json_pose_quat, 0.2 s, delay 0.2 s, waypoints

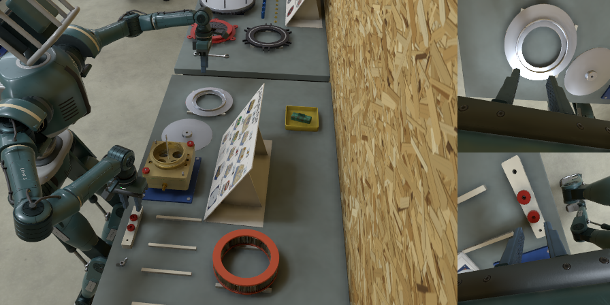R 337 -221 902, 0 0 -100, -99 15 0, 33. L 456 472 973, 0 -18 -98, 2 -98 18, 43. Base. Camera 769 -1126 2019, -10 72 -68, 99 12 -1
{"right": {"position": [0.337, -0.221, 0.902], "rotation": [0.000, -0.653, 0.757, 0.002], "gripper": 0.033}, "left": {"position": [0.456, 0.472, 0.973], "rotation": [0.088, 0.996, 0.010, 0.001], "gripper": 0.043}, "base": [0.000, 0.000, 0.000]}

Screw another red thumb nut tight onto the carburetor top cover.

{"right": {"position": [0.336, -0.227, 0.886], "rotation": [0.000, -0.713, 0.701, 0.003]}, "left": {"rotation": [0.087, 0.996, 0.011, 0.003]}, "base": [0.000, 0.000, 0.001]}
